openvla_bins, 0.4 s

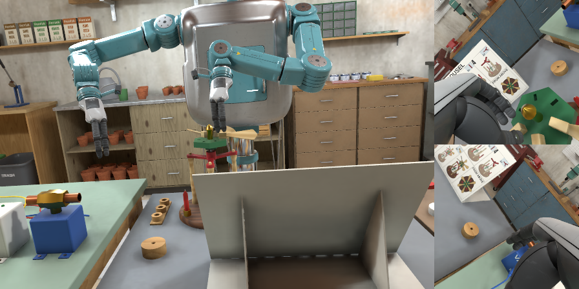R -314 7 993, 8 97 24, 32 21 -93, 96, tips 15 -12 123, 22 106 124, 4 106 125. L 9 -52 1030, 10 96 25, 5 -26 96, 20, tips 15 -29 124, 21 -64 125, 4 -64 125. Base. Camera 469, -8 -97 -25

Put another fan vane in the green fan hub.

128 128 128 128 128 128 255 128 128 128 128 128 128 128 128 128 140 84 121 131 172 140 53 128 128 128 128 128 128 128 128 128 128 128 128
